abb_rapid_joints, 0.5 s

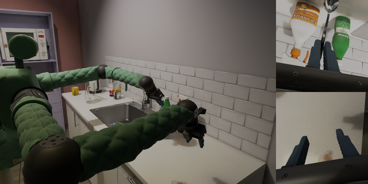R joints 36 95 -36 109 -87 58 1, 678 -659 1096, 48 13 -87, 26 -97 0, 55. L joints 96 4 -92 90 -125 91 -85, 820 -250 1139, 65 7 -76, -13 99 -2, 8. Torso joints 706. Camera 49 -1160 1533, 52 81 -26, 84 -54 0
T_ROB_R: MoveAbsJ [36.2,95.3,-36.5,109.5,-87.1,58.2,1.4], vmax, fine, tool0;
T_ROB_R: g_MoveTo 55.3;
T_ROB_L: MoveAbsJ [96.1,3.6,-91.7,90.4,-125.0,90.6,-85.0], vmax, fine, tool0;
T_ROB_L: g_MoveTo 7.7;
Set_torso [706.4];

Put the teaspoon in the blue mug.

T_ROB_R: MoveAbsJ [36.3,95.3,-36.4,109.5,-87.0,58.3,1.4], vmax, fine, tool0;
T_ROB_L: MoveAbsJ [96.1,3.1,-92.3,90.4,-126.0,89.9,-86.5], vmax, fine, tool0;
T_ROB_L: g_MoveTo 0.3;
Set_torso [705.0];
